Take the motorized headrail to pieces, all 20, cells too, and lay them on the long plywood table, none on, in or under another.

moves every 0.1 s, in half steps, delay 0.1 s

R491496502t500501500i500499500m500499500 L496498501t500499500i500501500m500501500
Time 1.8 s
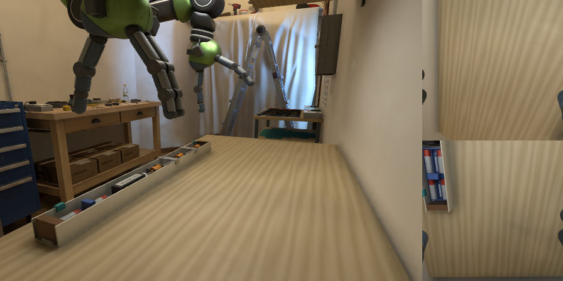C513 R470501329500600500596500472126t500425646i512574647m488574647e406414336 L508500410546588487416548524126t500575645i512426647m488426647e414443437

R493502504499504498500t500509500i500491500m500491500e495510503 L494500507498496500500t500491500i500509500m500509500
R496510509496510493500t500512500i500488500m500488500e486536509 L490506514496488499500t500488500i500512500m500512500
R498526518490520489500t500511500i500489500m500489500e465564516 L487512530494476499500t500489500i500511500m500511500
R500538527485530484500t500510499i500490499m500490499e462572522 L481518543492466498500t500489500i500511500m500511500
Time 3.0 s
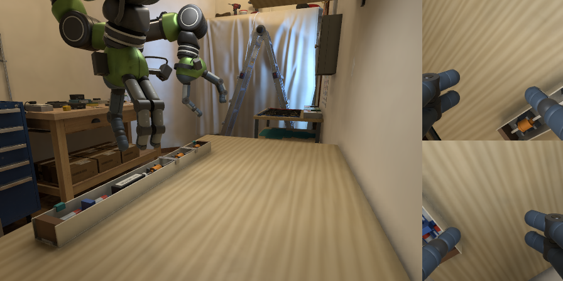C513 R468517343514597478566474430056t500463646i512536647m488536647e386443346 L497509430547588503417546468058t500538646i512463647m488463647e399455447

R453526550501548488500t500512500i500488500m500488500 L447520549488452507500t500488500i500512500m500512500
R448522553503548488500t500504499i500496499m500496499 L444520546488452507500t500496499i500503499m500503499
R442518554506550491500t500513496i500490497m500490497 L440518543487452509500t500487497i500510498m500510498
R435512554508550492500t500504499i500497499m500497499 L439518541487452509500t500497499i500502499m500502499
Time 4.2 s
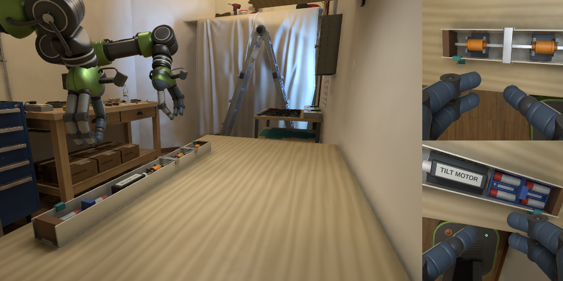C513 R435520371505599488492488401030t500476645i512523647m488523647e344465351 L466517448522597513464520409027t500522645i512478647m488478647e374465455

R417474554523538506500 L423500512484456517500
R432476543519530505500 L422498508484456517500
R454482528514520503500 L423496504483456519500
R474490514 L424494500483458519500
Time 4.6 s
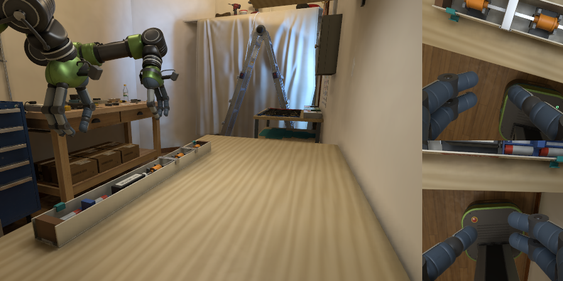C513 R423516379501600499474499404030t500476645i512523647m488523647e332467350 L453517450510599508487509401030t500524646i512477647m488477647e364467456

L433492498484462517500
L443492497487470513500
L462494497491480510500
L478496499
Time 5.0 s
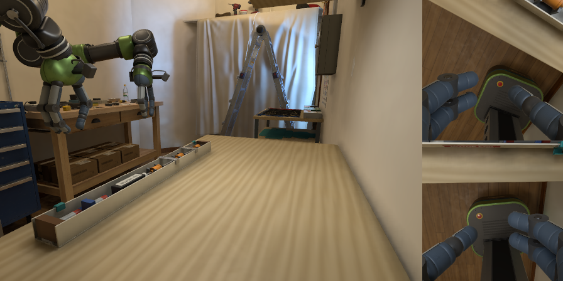C513 R422516380501600500472500404030t500476645i512523647m488523647e331467350 L444516449501600500505500400030t500524646i512477647m488477647e357468455

hold
hold
L498498500
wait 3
R496498499 L496498499
hold
hold
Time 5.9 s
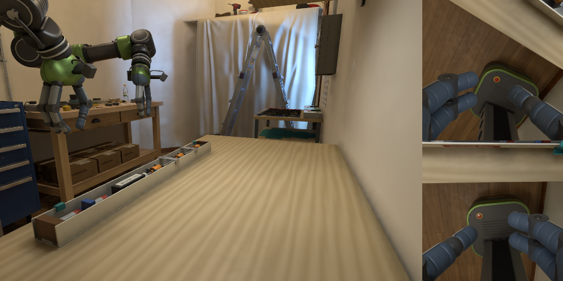C513 R422516380501600500472500404030t500476645i512523647m488523647e331467350 L442516449500600500507500400030t500524646i512477647m488477647e356468455

hold
B501501500
B505506498
B513516494
R501500502 L501500502 B523527490
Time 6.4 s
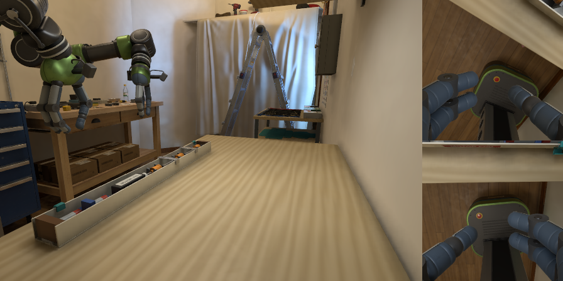C513 R422515380501600500472500404030t500476645i512523647m488523647e334467352 L444515449500600500506500400030t500524646i512477647m488477647e359468457

B531536487
B537542485
B540546484
B541547483
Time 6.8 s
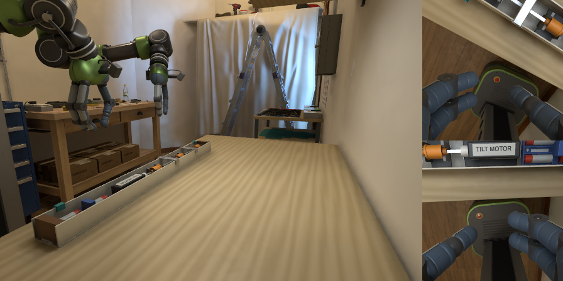C513 R439515388501600500468500405030t500476645i512523647m488523647e351467363 L463516456500600500502500400030t500524646i512477647m488477647e381468467

B540546484
B536541485
B530535487
B522526490
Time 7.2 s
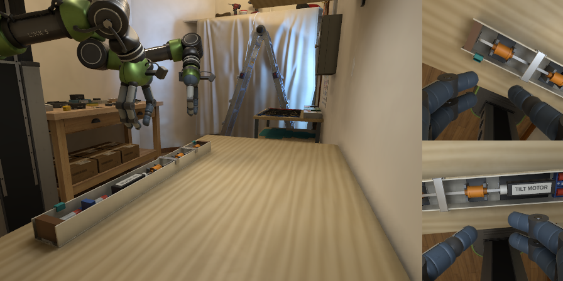C513 R460516395500600500463500407030t500476645i512523647m488523647e368467375 L487516463500600500498500400030t500524646i512477647m488477647e403468477

B514516494
hold
hold
hold
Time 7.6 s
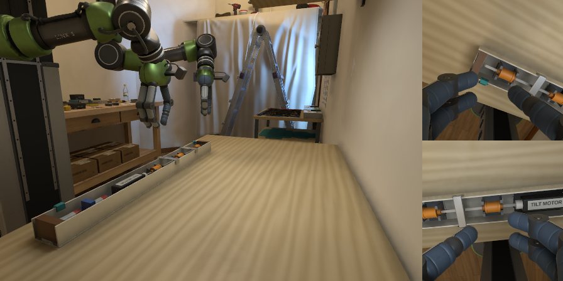C513 R466516397500600500462500408030t500476645i512523647m488523647e372467377 L494516464500600500496500400030t500524646i512477647m488477647e408468479

R496498499
hold
hold
hold
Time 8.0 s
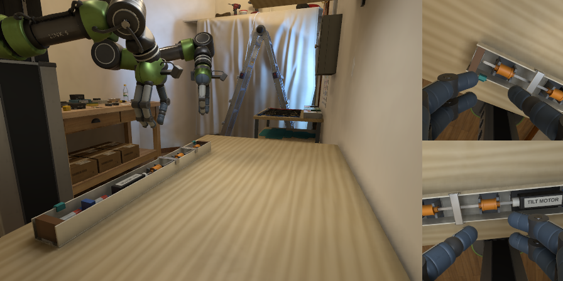C513 R465516397501600500462500408030t500476645i512523647m488523647e372467377 L494516464500600500496500400030t500524646i512477647m488477647e408468479

hold
hold
hold
hold
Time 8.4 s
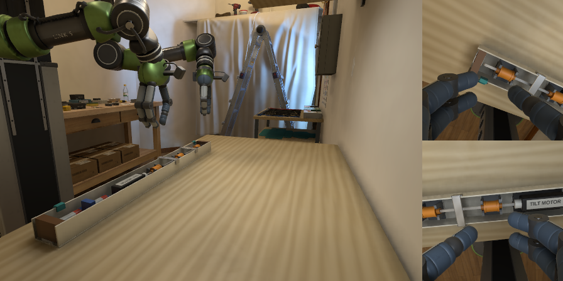C513 R466516397500600500462500408030t500476645i512523647m488523647e372467377 L494516464500600500496500400030t500524646i512477647m488477647e408468479

hold
hold
R502512511t500505500i500495500m500495500 L499512506500506500500t500498500i500502500m500502500
R503528523 L496526509500514500500t500495499i500504499m500504499
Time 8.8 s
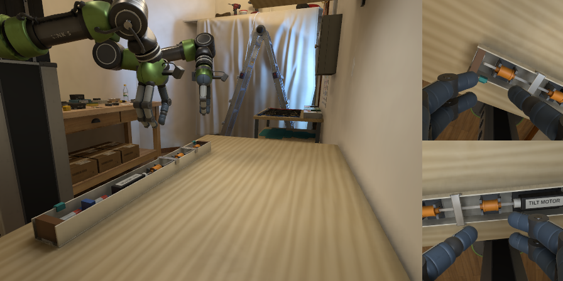C513 R465516397500600500462500408030t500476645i512523647m488523647e372467377 L494516464500600500496500400030t500524646i512477647m488477647e408468479

R506552543i500495500m500495500 L491550518500524500500t500497499i500503499m500503499
R509572556t500505500i500495500m500495500 L492568525500532500500t500499500i500501500m500501500
R513584567500498500500t500505500i500495500m500495500 L491580529500538500500t500501500i500499500m500499500
R513586567i500495500m500495500 L493582529500540500500
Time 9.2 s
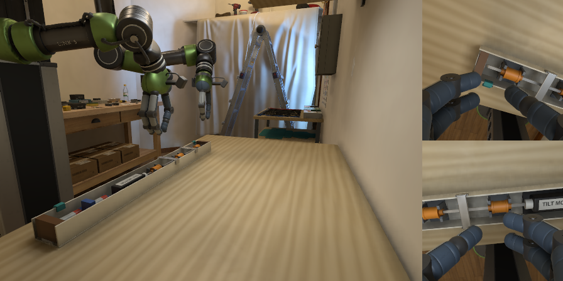C513 R467524404500600500462500408018t500483645i512517647m488517647e375467378 L493524467500600500483500402024t500521645i512480646m488480646e410468479

R511572558t500505500i500495500m500495500 L492568523500534500500
R506554543t500505500i500495500m500495500 L493552519500526500500
R504530526i500495500m500495500 L494530509500516500500
R499514512t500505500i500494500m500494500
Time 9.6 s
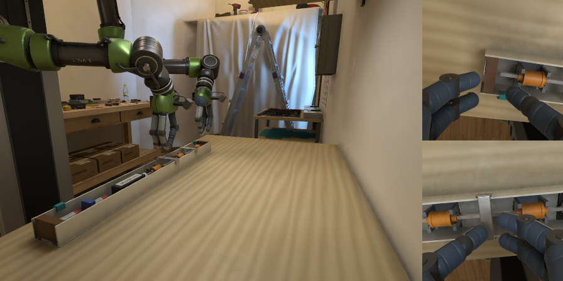C513 R469536414500600499463499407005t500489645i512511647m488511647e379466380 L492536471500600500464499407025t500522645i512479646m488479646e413467480

Rt500505500i500494500m500494500
Rt500505500i500495500m500495500 L498498500
Rt500503499i500496499m500496499
Rt500511495i500490496m500490496
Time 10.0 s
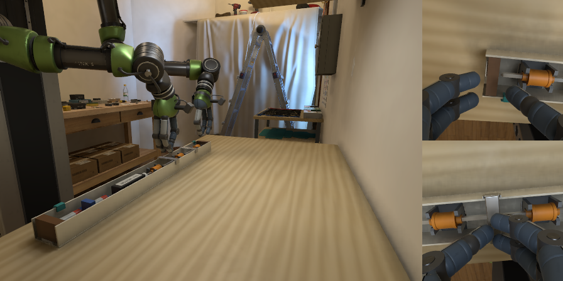C513 R469537414500600500463500407000t500494645i512506647m488506647e379466380 L492536471500600500463500407025t500522645i512479646m488479646e414467480

R498506500t500519489i500484492m500484492 L498506500500500498500
R497516497t500523485i500481489m500481489 L498518500
R497524497t500520488i500484491m500484491 L499528498
R497526497502502500500t500520488i500483491m500483491 L499534498
